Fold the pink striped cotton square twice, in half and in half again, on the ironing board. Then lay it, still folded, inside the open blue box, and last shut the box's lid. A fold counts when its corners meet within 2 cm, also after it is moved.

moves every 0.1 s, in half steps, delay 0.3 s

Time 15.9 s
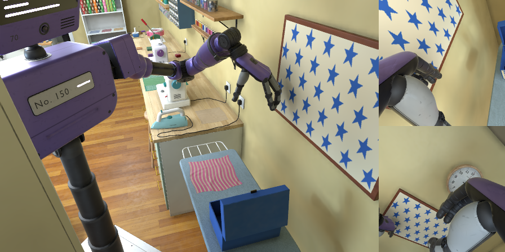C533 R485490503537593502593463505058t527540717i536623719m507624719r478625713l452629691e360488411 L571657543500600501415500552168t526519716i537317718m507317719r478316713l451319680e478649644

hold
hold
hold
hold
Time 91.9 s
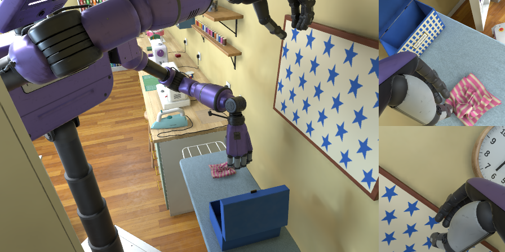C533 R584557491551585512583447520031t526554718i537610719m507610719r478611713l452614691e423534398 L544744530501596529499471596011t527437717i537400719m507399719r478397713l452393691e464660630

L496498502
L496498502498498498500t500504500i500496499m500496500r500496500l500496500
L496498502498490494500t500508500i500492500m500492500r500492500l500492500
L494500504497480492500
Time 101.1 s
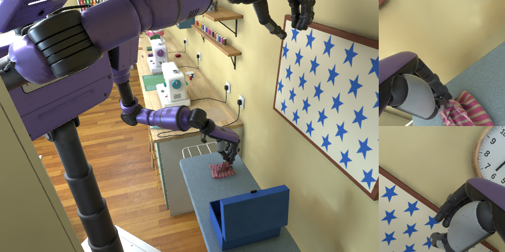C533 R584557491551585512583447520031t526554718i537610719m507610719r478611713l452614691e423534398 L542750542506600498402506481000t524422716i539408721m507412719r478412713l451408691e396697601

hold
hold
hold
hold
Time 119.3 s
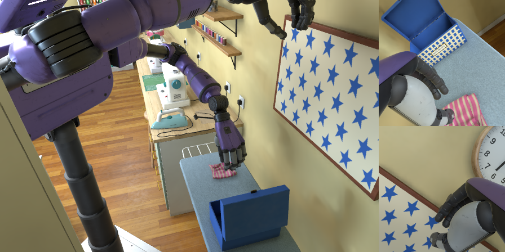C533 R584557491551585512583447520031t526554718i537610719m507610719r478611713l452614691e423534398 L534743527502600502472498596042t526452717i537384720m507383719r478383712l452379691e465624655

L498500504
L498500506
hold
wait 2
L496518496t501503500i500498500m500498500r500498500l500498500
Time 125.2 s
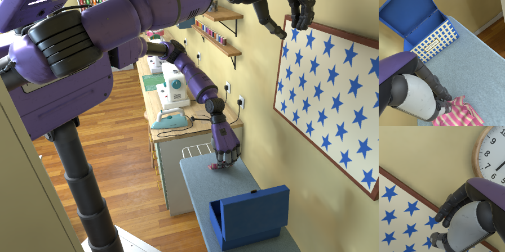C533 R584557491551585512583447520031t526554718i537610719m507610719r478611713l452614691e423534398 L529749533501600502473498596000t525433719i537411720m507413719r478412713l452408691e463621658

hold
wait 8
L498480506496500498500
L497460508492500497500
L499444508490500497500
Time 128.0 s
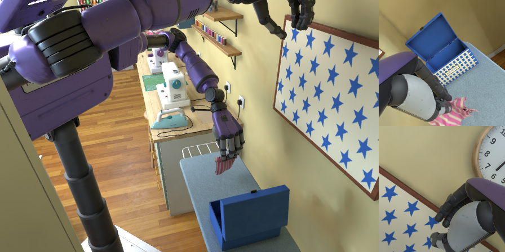C533 R584557491551585512583447520031t526554718i537610719m507610719r478611713l452614691e423534398 L533725521507598480474521594000t525433718i537411720m507413719r478412713l452408691e466605662

L493522515525498506500
L499526512529498506500
L499528510529498506500
L500534498522500504500
L501538484514500501500
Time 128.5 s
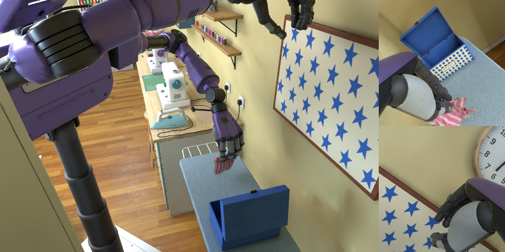C533 R584557491551585512583447520031t526554718i537610719m507610719r478611713l452614691e423534398 L532729524503600493473508596000t525433718i537411720m507413719r478412713l452408691e467611659

L502536470
L503532462498500496500
L503528460494500496500
L503528460
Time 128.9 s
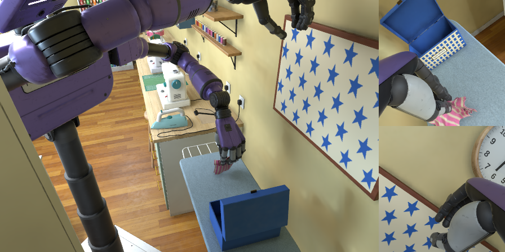C533 R584557491551585512583447520031t526554718i537610719m507610719r478611713l452614691e423534398 L533738523499600509473491596000t525433718i537411720m507413719r478412713l452408691e469628651

L503530464494500494500
L503532464492500495500
L503534466
L502536468494500496500
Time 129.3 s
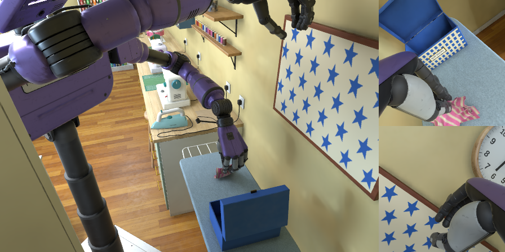C533 R584557491551585512583447520031t526554718i537610719m507610719r478611713l452614691e423534398 L535745514499600507473493596000t525433718i537411720m507413719r478412713l452408691e469640644

L502536470
L502536476
L499532484
L497524490
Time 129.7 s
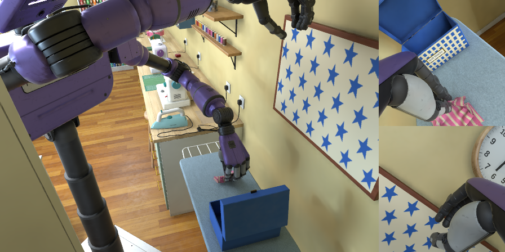C533 R584557491551585512583447520031t526554718i537610719m507610719r478611713l452614691e423534398 L537753506500600504473496596000t525433718i537411720m507413719r478412713l452408691e468649637

L496512494
hold
L496502504498500498500
hold
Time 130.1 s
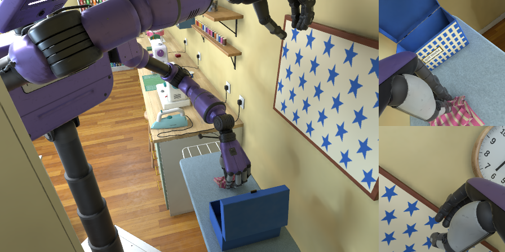C533 R584557491551585512583447520031t526554718i537610719m507610719r478611713l452614691e423534398 L538759501501600503473497596000t525433719i537411720m507413719r478412713l452408691e468653633

hold
L498502502i498517494
L498502498t504474490i499507497m500500497r500494501l499494501
L500502496t502498497i499492500m500485500r501489499l499487500
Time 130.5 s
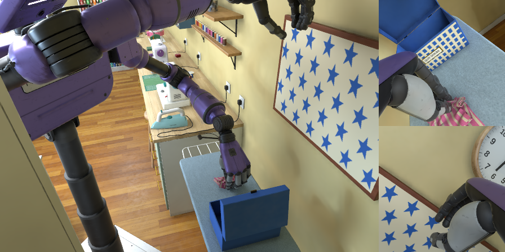C533 R584557491551585512583447520031t526554718i537610719m507610719r478611713l452614691e423534398 L538759501501600503473498596000t525433719i537411720m507413719r478412713l452408691e467653634

L500502496t501515499i499479499m500476501r501482500l500482500
L500502498t502520500i500478498m500477501r501487499l501488499
L498502496t500521502i500480499m500488501r500486501l501488500
L500498496t500508501i500485500m500497500l500492500
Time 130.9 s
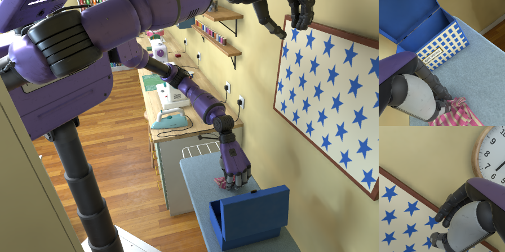C533 R584557491551585512583447520031t526554718i537610719m507610719r478611713l452614691e423534398 L538759500501600503473498596000t525431716i537407721m507404718r478404712l451399691e468654632

L500498496i500490500
L500500496i500495500
L498500496t500499500i500504501
L498500496t500498500i500506501
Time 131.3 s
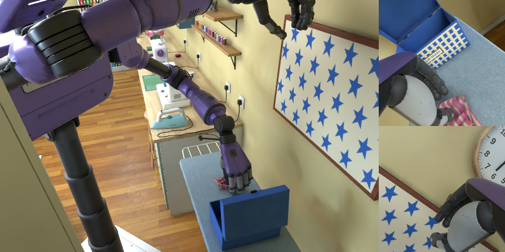C533 R584557491551585512583447520031t526554718i537610719m507610719r478611713l452614691e423534398 L538759499501600503473498596041t526452718i537382719m507387720r479387713l452384691e468655632

L498498496t500497500i500506501
L498484498i500505500
L496464502
L491446511498498500500i500501500
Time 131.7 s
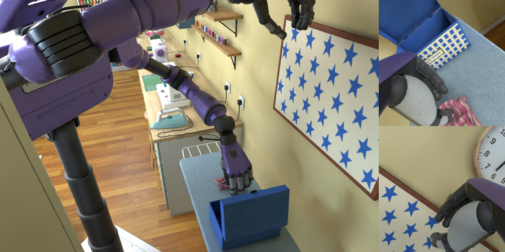C533 R584557491551585512583447520031t526554718i537610719m507610719r478611713l452614691e423534398 L539759498501600502473498596038t527450718i537385720m507387719r479387713l452383691e468656630

L479444520498494500500i500499500
L470456530498490502500
L469470535498490502500
L468480533498490504500
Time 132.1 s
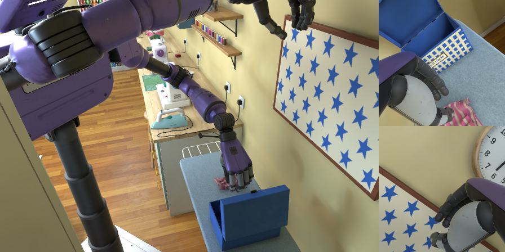C533 R584557490551585512583448520031t526554718i537610719m507610719r478611713l452614691e423534398 L537751499502600502471499596036t527449718i537388720m507387719r479387713l452383691e468650636

L474484526498492504500
L485492517
L495498508
hold
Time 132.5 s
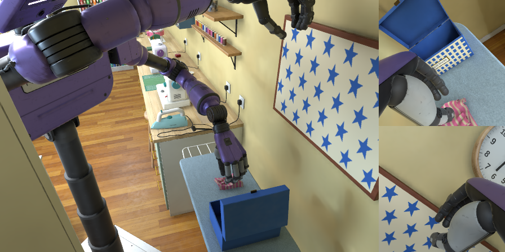C533 R584557491551585512583448520031t526554718i537610719m507610719r478611713l452614691e423534398 L530743505501600498463502593036t527449718i537387720m507387719r479387713l452383691e464643645

hold
L494502500502502500500t500503500i500497500m500497500r500496500l500496500
L490504497500506500500t500512500i500488500m500488500r500488500l500488500
L485506493498510500500t500520500i500480500m500481500r500485500l500481500
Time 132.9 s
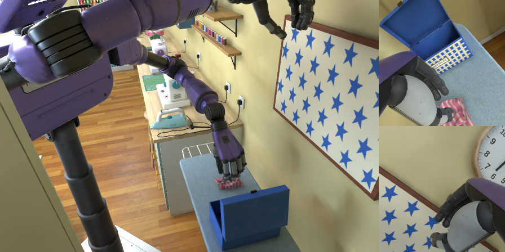C533 R584557491551585512583447520031t526554718i537610719m507610719r478611713l452614691e423534398 L530743506500600499464501593036t527449718i537387720m507387719r479387713l452383691e464643645

L485506491498512498500t500518500i500482500m500482500r500484500l500483500
L481508489498514498500m500490500r500489500
L477510488498518500500
L477512486496518500500
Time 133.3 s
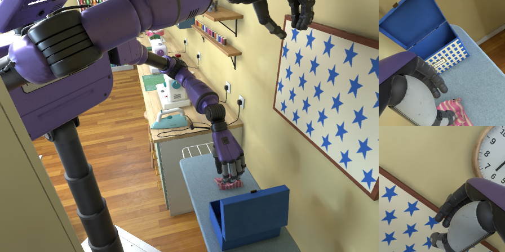C533 R584557491551585512583447520031t526554718i537610719m507610719r478611713l452614691e423534398 L528745504501600499470501596073t526467718i537368720m507368719r478370713l452364691e465643644

L479510486496518500500
L479510488496516500500
L481508487496516500500
L481508489498514500500
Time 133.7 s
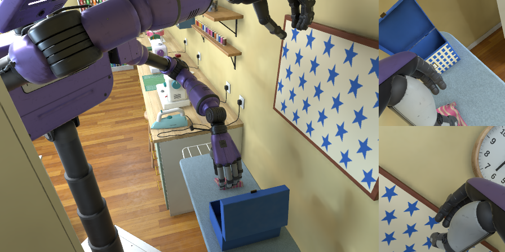C533 R584557491551585512583447520031t526554718i537610719m507610719r478611713l452614691e423534398 L524747501500600497483503598080t526471718i537365720m507365719r478365713l452361691e467644642

L483508491498512500500
L487514493498510500500
L489520493498508500500
L494522496
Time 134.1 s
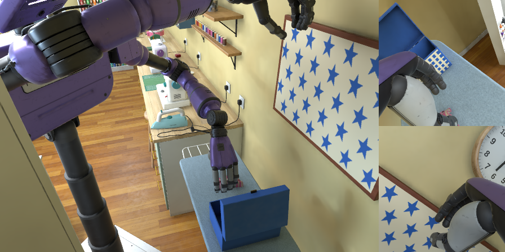C533 R584557491551585512583447520031t526554718i537610719m507610719r478611713l452614691e423534398 L520750498500600495496505600080t526471718i537365720m507365719r478365713l452361691e468646640

L498522500
L498518500
L496516502
L504508504
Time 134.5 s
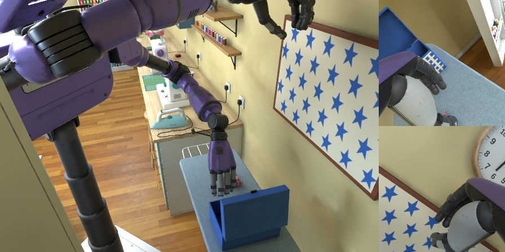C533 R584557491551585512583447520031t526554718i537610719m507610719r478611713l452614691e423534398 L519755496500600495501505600080t526471718i537365720m507365719r478365713l452361691e468649637

L512500505
L516496505
L517498507
L517500507
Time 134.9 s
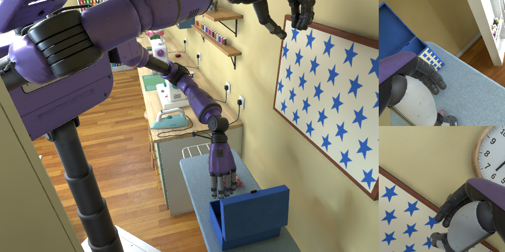C533 R584557491551585512583447520031t526554718i537610719m507610719r478611713l452614691e423534398 L519757496500600494501506600080t526471718i537365720m507365719r478365713l452361691e468650636

L517498507
L515498509
L513498511
L507502508
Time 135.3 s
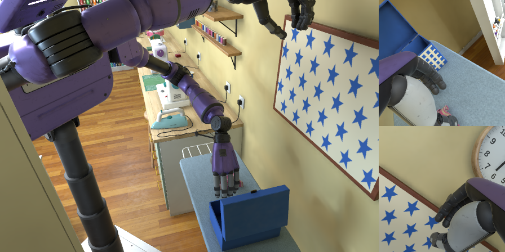C533 R584557491551585512583447520031t526554718i537610719m507610719r478611713l452614691e423534398 L523757497499600494501506600080t526471718i537365720m507365719r478365713l452361691e469650635

L502504504
L498504502
hold
hold
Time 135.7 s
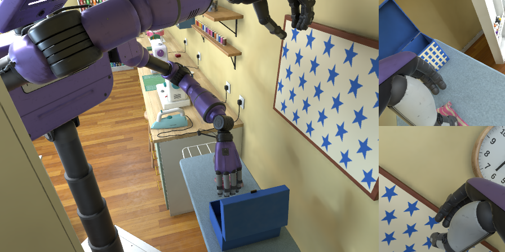C533 R584557491551585512583447520031t526554718i537610719m507610719r478611713l452614691e423534398 L526758498499600494501506600080t526471718i537365720m507365719r478365713l452361691e469650635

hold
L496500504
L496500506
L495500508
